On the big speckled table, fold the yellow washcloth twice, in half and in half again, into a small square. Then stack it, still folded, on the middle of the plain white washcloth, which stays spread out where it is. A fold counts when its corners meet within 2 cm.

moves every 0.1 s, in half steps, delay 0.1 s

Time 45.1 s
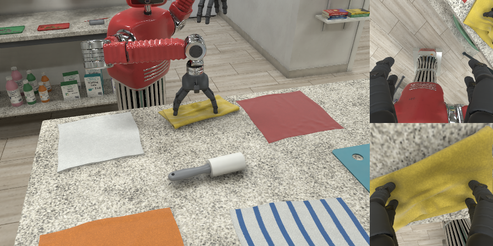C533 R503663519500600500400500494126t518429646i518573646m482572646r482427646e422610522 L523600593500600500446500416126t518574647i518426647m482426647r482574647e518568671

R497500499i500478504r500522504
Rt500508501i500487502m500487502r500513502
Rt500501500i500497500m500497500r500503500
Rt500499499i500501499m500501499r500500499
Rt500498498i500503498m500503498r500498498
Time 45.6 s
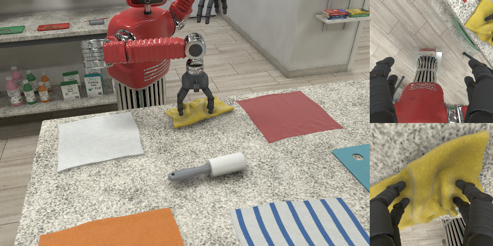C533 R503662519500600500400500494090t518446649i518552651m482551651r482447651e422609523 L523600593500600500446500416126t518574647i518426647m482426647r482574647e518568671

Rt500499498i500502498m500503498r500498498
Ri500502498m500503498r500498498
R500496500t500501499m500502498
R498486501i500501498
R498480501499498498500r500499499
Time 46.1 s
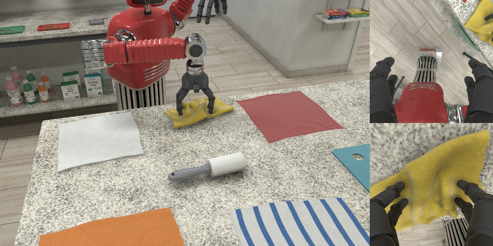C533 R503662519500600500400500494093t518446647i518554648m482554648r482445648e422609523 L523600593500600500446500416126t518574647i518426647m482426647r482574647e518568671

R498480501499496498500t500503500i500497500m500498500r500503500
R498480501500492500500t500512500i500483500m500483500r500517500
R497480499500490500500t500500499i500500499m500501499r500498499
Rt500501500i500500499m500501499r500498499
R498494501500498500500t500498500i500503499m500503499r500497499
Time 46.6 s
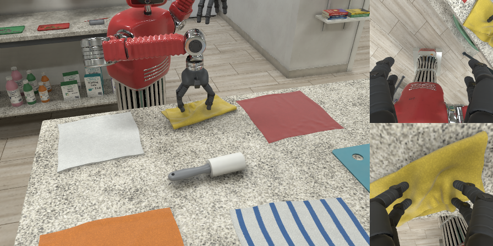C533 R503658519500600500401500489080t518452647i518547647m482548647r482451648e421608523 L523600593500600500446500416126t518574647i518426647m482426647r482574647e518568671

Rt500500501i500495500m500495500r500504500
Rt500513499i500476498m500477498r500522498
R498496501t500502500i500499500m500499500r500500499
R496492500500498500500t500503500i500501500m500501500r500499500
R496486500500494500500t500502500i500505500m500504500r500496500
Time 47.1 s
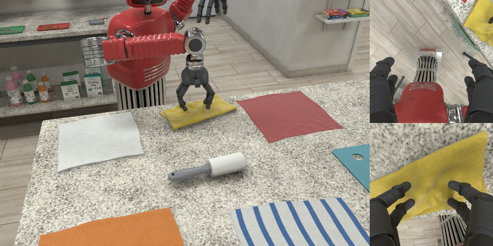C533 R503658519500600500401500488066t518457647i518539646m482540646r482458646e422607523 L523600593500600500446500416126t518574647i518426647m482426647r482574647e518568671

R492480498500492500500t500507500i500496500m500495500r500505500
R486478497500490500500t500510500i500491500m500490500r500510500
R477480493500488500500t500511500i500489500m500489500r500511500
R473484491499486498500t500507500i500489500m500489500r500512500
R469488491500486500500t500505500i500495500m500495500r500505500
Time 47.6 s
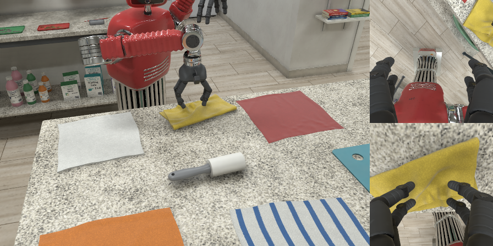C533 R500654518500600500402500481054t518465647i518535647m482535647r482463647e420607523 L523600593500600500446500416126t518574647i518426647m482426647r482574647e518568671

R466492490500486500500t500504500i500496500m500496500r500505500
R465496489500484500500t500504499i500496499m500496499r500504499
R468498489500484500500t500509497i500488497m500488497r500512497
R470502493500484500500t500501500i500499500m500499500r500502500
R471504492500486500500t500498501
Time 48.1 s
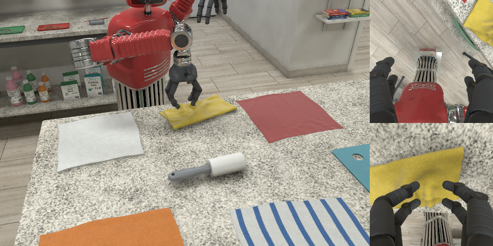C533 R492653515500600500405500468036t518474646i518526646m482526646r482473646e412609523 L523600593500600500446500416126t518574647i518426647m482426647r482574647e518568671

R474506492500486500500
R480506494500488500500i500503501
R484506496500488500500
R486508497500490500500
R490510499500492500500
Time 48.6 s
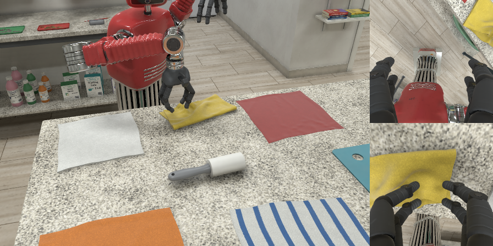C533 R487655513501600500410501456040t518472647i518528647m482527646r482472646e406612522 L523600593500600500446500416126t518574647i518426647m482426647r482574647e518568671

R495510499
R497506499
hold
hold
hold
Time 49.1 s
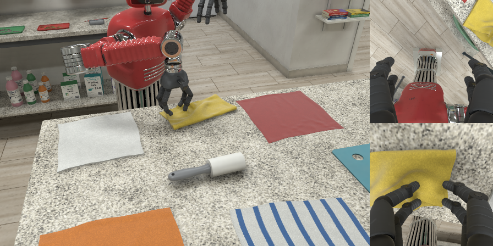C533 R486658512500600500412501453040t518472647i518528647m482527646r482472646e405613522 L523600593500600500446500416126t518574647i518426647m482426647r482574647e518568671

R498510501500508500500
R497530499500522500500
R495534499500522500500
R496522500500512500500
R498508501500504500500
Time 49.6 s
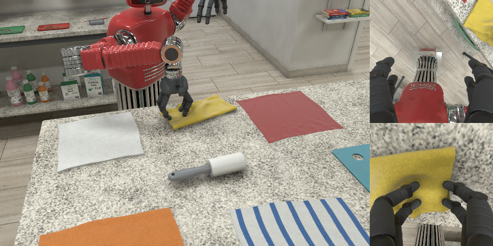C533 R485663512501600500407501464040t518472647i518527647m482527646r482472646e404615522 L523600593500600500446500416126t518574647i518426647m482426647r482574647e518568671

R498506501t500501500i500499500
R501504502r500501500
R501504502t500507498i500491498m500491498r500509498
R501504502t500516495i500478493m500478493r500521493
R501504502t500525491i500466486m500466486r500533486
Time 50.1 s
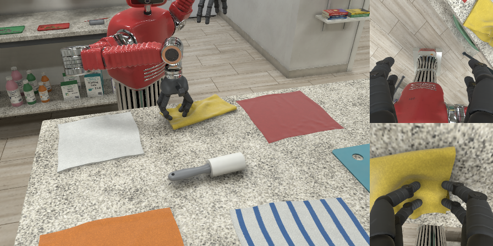C533 R485663512500600500406500465032t518476646i518524646m482524645r482477645e404614522 L523600593500600500446500416126t518574647i518426647m482426647r482574647e518568671

R502504503t500525489i500466483m500466483r500534483
R502500503t500517493i500477489m500476489r500524489
R502500503t500515494i500480491m500478491r500522491
R504502502t500513495i500482492m500480492r500520492
R504504502t500518492i500476488m500474487r500526487
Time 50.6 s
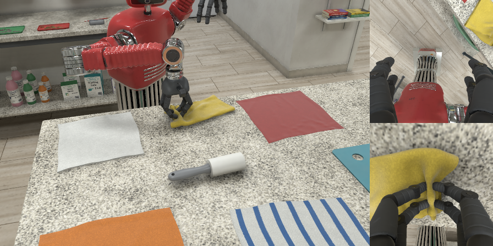C533 R486664513500600500406500465005t518488643i518509642m482511643r482489643e405614521 L523600593500600500446500416126t518574647i518426647m482426647r482574647e518568671

Ri500476488m500475487r500525487
R501504502t500520490i500473485m500471484r500528484
R504504502t500521489i500472483m500470483r500529483
Ri500471483r500530483
R504504502
Rm500470483
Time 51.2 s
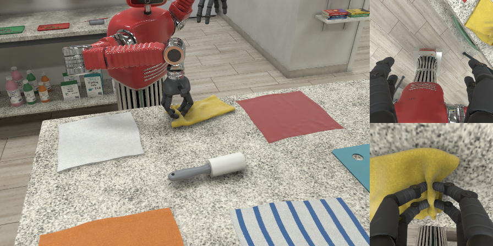C533 R487664513500600500406500465004t518489644i518509642m482510643r482490643e406614521 L523600593500600500446500416126t518574647i518426647m482426647r482574647e518568671

R504504502t500521489r500530482
hold
hold
hold
R504486502498498501500
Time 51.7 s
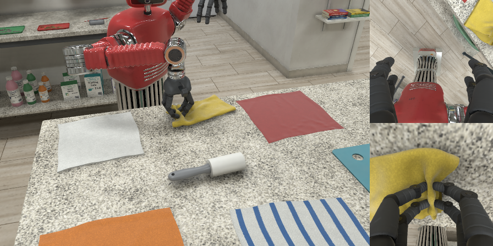C533 R488664513500600500406500465004t518489644i518509643m482510643r482490643e407614522 L523600593500600500446500416126t518574647i518426647m482426647r482574647e518568671

R509464506499496503500
R516442511498494504500m500469482
R524430516498494504500
R538430524496492505500t500522489
R551440530497492507500e566462516
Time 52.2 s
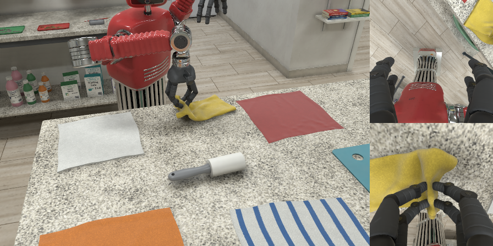C533 R492653516498600499408497461004t518489644i518509643m482510643r482490644e412608523 L523600593500600500446500416126t518574647i518426647m482426647r482574647e518568671

R564466536497490507500t500522488i500470482r500531481
R572494541497490507500t500522488m500469481
R569520540497490507500
R562536537497490507500
R549542531496492505500
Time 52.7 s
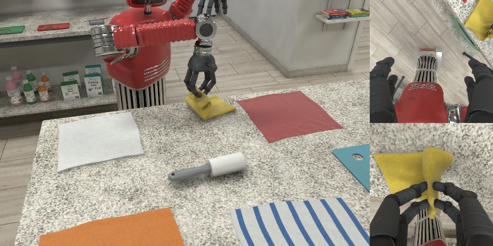C533 R510651525491599495412490453004t519489644i518509643m482510643r482490644e434600528 L523600593500600500446500416126t518574647i518426647m482426647r482574647e518568671

R538538524496492505500e546512507
R529530517498494504500
R522524513
R512514509500498500500i500469481
hold
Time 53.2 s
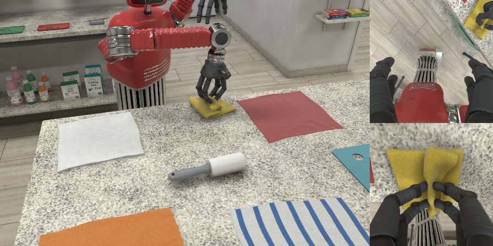C533 R518659529488599493415486450004t519489644i518509643m482510643r482490644e442602530 L523600593500600500446500416126t518574647i518426647m482426647r482574647e518567671

hold
Rr500532481
R498498501500498500500
R501498502496490505500
R503498505494486509500i500470482m500469482r500531482
R503496505495490508500t499515492i500478488m500477488r500523488
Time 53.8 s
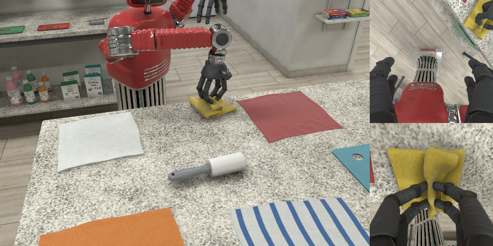C533 R518659529487599492416485448004t519489644i518509643m482510644r482490644e444602530 L523600593500600500446500416126t518574647i518426647m482426647r482574647e518568671

Rt499502499i500496498m500495498r500505498
R497498499500498500500t499492502i500509503m500508502r500492502
R498498501t500491502i500511503m500510502r500490502
Rt500491502i500512503m500510502r500490502
Rt500496501i500510502m500508502
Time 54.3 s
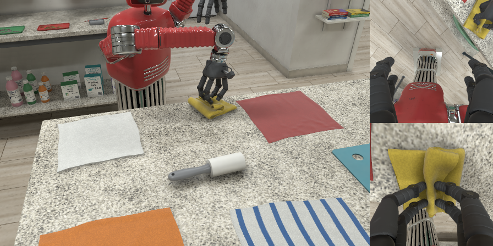C533 R518659530484598489419481444019t518481646i518517646m482517646r482483646e446601531 L523600593500600500446500416126t518574647i518426647m482426647r482574647e518568671

Rt500499500r500498500
R501496502t500499500i500507501m500506501r500498500
R510492505503502493500t500497500i500507500m500507500r500497500
R522488513505504490500t500498500i500505500m500505500r500498500
R529484517509506485500t500496500i500504499m500504500r500496500
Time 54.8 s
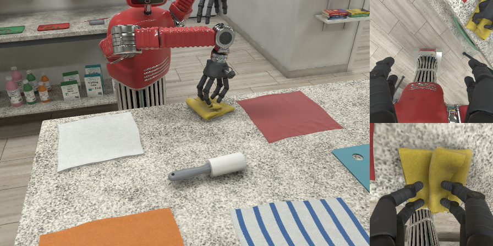C533 R519659530485598490419482444032t518478647i518526647m482526647r482478646e446601531 L523600593500600500446500416126t518574647i518426647m482426647r482574647e518568671

R531478521513504483500t500498500i500498500m500499500r500498500
R529458517514504480500t500495500i500500499m500501499r500495500
R519442512514504480500t500498500i500499500m500499500r500498500e486496497
R495444499508504483500t500495500i500503500m500503500r500495500
R467458480507504489500
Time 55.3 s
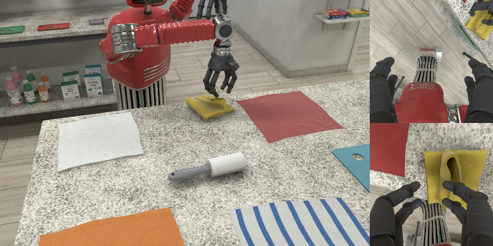C533 R527651534500600500416500447040t518473647i518528647m482528647r482473647e445600532 L523600593500600500446500416126t518574647i518426647m482426647r482574647e518568671

R445478463506506491500
R433498456506506491500
R435514458505506490500e419534467
R443526464505504490500
R459534476505504492500
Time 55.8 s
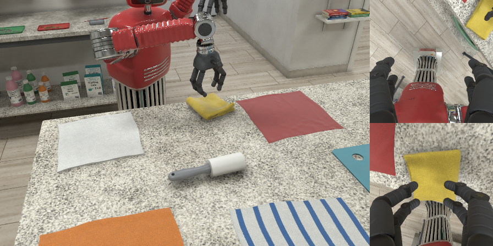C533 R513648525511599506414513451046t518469647i518531647m482531647r482469647e425606524 L523600593500600500446500416126t518574647i518426647m482426647r482574647e518568671

R470536481505504492500
R483532492503502493500
R491526496502502496500
R497514499
hold
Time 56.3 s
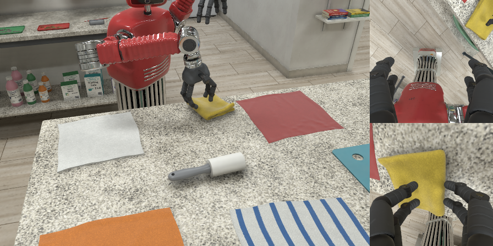C533 R508656522517598509413519454046t518469647i518531647m482531647r482469647e417610522 L523600593500600500446500416126t518574647i518426647m482426647r482574647e518568671

hold
hold
R495510499
R491532494500498500500
R490540492500496500500
R495526496
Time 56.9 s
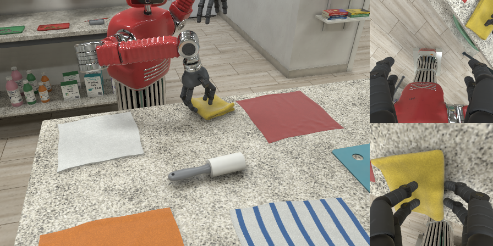C533 R507662521516598509414519453046t518469647i518531647m482531647r482469647e416613521 L523600593500600500446500416126t518574647i518426647m482426647r482574647e518568671

R498510501
R498506501
R500504500i500499500m500499500
R501504502t500506498i500491498m500492498r500509498
R502504503t500515496i500479494m500479494r500521494
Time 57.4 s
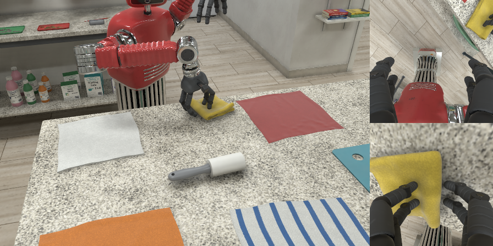C533 R507663521517598509414519453046t518469647i518530647m482530646r482469647e416613521 L523600593500600500446500416126t518574647i518426647m482426647r482574647e518568671

R502502503t500525492i500467487m500467487r500534487
R502500503t500527489i500465483m500465483r500537483
R502502503t500520493i500477490m500476490r500527489
R502502503t500515495i500483493m500480492r500521492
R502502503t500512496i500486495m500483494r500518494
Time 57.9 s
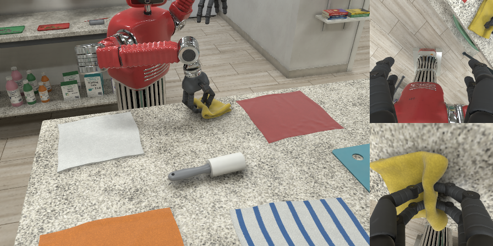C533 R508664521517598509414519453008t518486642i518509640m482511641r482487641e417613521 L523600593500600500446500416126t518574647i518426647m482426647r482574647e518568671

R504504502t500514494i500481492m500479491r500521491
R504504502t500513495i500482493m500480492r500520492
R504504502t500519491i500475487m500473486r500528486
R505504504t500521490i500473486m500471484r500530484
Rt500522489i500472485m500470483r500531483
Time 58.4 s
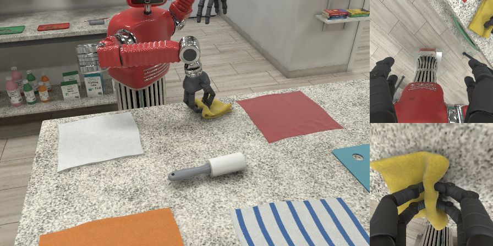C533 R509663522517598509414519453007t518486644i518510642m482511643r482487643e418612521 L523600593500600500446500416126t518574647i518426647m482426647r482574647e518568671

R504504502
R504504502
R505504504t500522489
Ri500472484
R503504505
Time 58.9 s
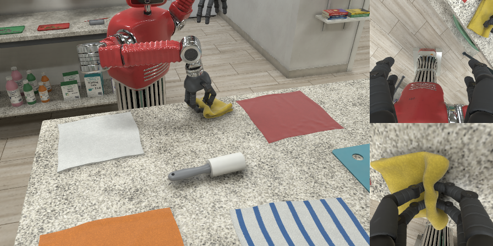C533 R510663522517598509414519453006t518487644i518509642m482511643r482488643e418612522 L523600593500600500446500416126t518574647i518426647m482426647r482574647e518568671

Rm500469483r500531483
R502504503
hold
Rm500469482r500531482
hold
R504496502
R509480506
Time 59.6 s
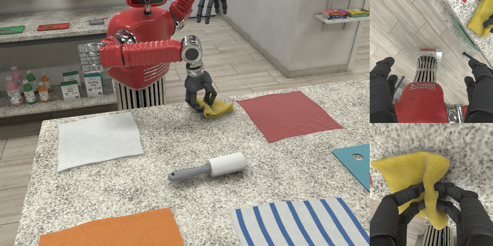C533 R510663522517598509414519453006t518487644i518509642m482511643r482488644e419612522 L523600593500600500446500416126t518574647i518426647m482426647r482574647e518568671

R512462509i500471484
R516446511
R515430512
R512420509501502497500t500523488r500532482e519472512
R498410501502502496500i500471483e504478510
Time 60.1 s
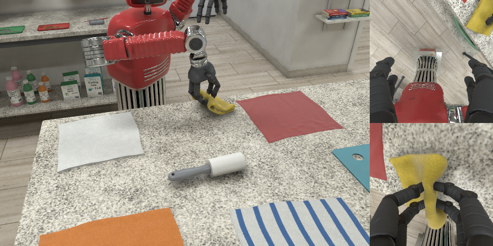C533 R514651524517598509414519453006t518487644i518509643m482511643r482488644e424605524 L523600593500600500446500416126t518574647i518426647m482426647r482574647e518568671

R478408490503504493500
R452422475503504493500m500468481r500532481
R425450461502506492500t500524488
R410478452504506491500
R402492447504506491500
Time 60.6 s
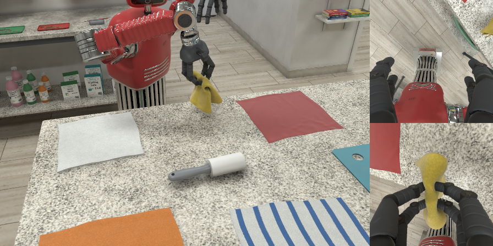C533 R506634520522597510413524456006t518487645i518509643m482511644r482488644e416603525 L523600593500600500446500416126t518574647i518426647m482426647r482574647e518568671

R405496448505508492500e418548492
R405498448505508492500r500533481
R402500447505508490500
R405502448504508491500t501524487r500533480
R407502451504508491500i500471483
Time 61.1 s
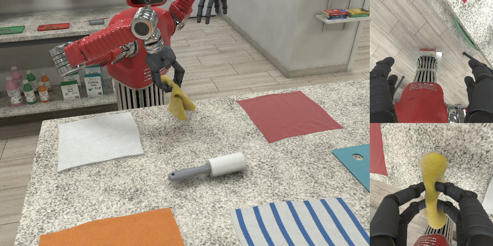C533 R479634505533594513414535464006t518487645i518508643m482510644r482488645e390617524 L523600593500600500446500416126t518574647i518426647m482426647r482574647e519567671

R411500454504508491500
R416502455504506491500
R422502461505506492500i500471483
R430502466505508492500
R438502472503508493500
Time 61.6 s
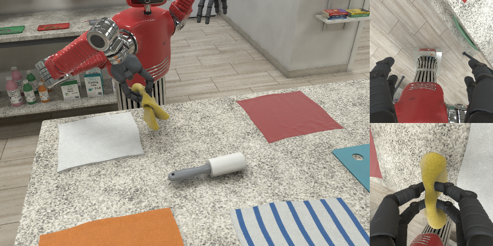C533 R457635494541590514415543470006t518486645i518508642m482510643r482488645e378628527 L523600593500600500446500416126t518574647i518426647m482426647r482574647e518567671

R446502477503506493500
R452502483503504493500
R465500489502504496500
hold
Rt501525486
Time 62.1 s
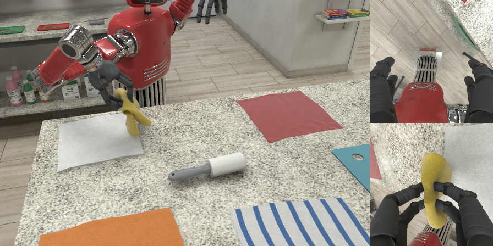C533 R446636489546588514416548475005t518486645i518508642m482510643r482488645e374633528 L523600593500600500446500416126t518574647i518426647m482426647r482574647e518567671

hold
hold
R498498501
hold
hold
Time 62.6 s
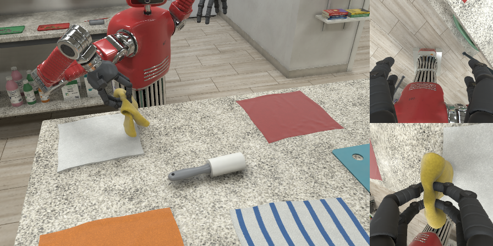C533 R446636489546588514416548475005t518486645i518508642m482510643r482488645e374633528 L523600593500600500446500416126t518574647i518426647m482426647r482574647e518567671

hold
hold
hold
hold
hold
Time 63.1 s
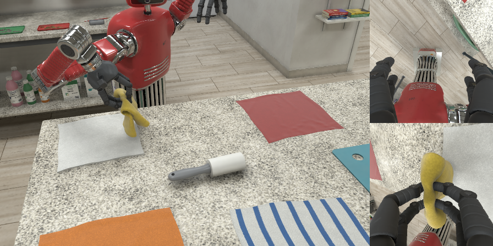C533 R446636489546588514416548475005t518486645i518508642m482510643r482488645e374633528 L523600593500600500446500416126t518574647i518426647m482426647r482574647e518567671

hold
hold
hold
hold
hold
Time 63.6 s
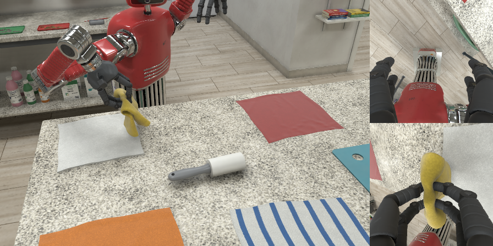C533 R446636489546588514416548475005t518486645i518508642m482510643r482488645e374633528 L523600593500600500446500416126t518574647i518426647m482426647r482574647e518567671

hold
hold
hold
hold
hold
